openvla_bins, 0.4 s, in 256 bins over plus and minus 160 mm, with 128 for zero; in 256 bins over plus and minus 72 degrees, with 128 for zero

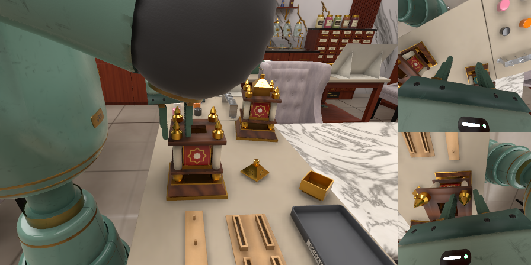R -50 -2 484, -1 90 44, -97 10 -23, 39. L -15 -221 750, -2 90 44, 52 -37 77, 54. Base. Camera 386, 2 -90 -44

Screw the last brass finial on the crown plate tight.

128 129 127 128 85 108 90 128 128 128 128 128 128 124 128 128 128
